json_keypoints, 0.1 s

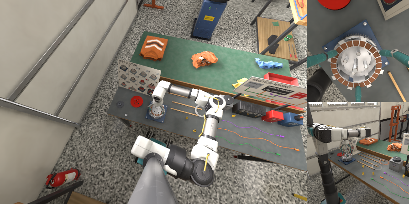R 359 130 106, -1 0 -100, 60 -80 -1, 115, tips 0 -62 199, 56 33 199, -55 33 199. Base. Camera 30 20 1116, 34 15 -93, 41 -91 0
{"arm": {"points": [360.4, 130.1, 226.4, 318.6, 184.2, 106.8, 400.3, 76.4, 105.9], "thumb": [0.0, -62.4, 198.8], "index": [55.9, 33.1, 199.2], "middle": [-55.5, 33.4, 199.2]}, "base": [0.0, 0.0, 0.000]}

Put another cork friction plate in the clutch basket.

{"arm": {"points": [359.3, 130.5, 214.7, 321.3, 178.9, 95.3, 395.0, 83.2, 94.2], "thumb": [0.0, -39.9, 197.9], "index": [26.8, 15.1, 197.2], "middle": [-25.2, 14.7, 197.1]}, "base": [0.1, -0.1, 0.000]}
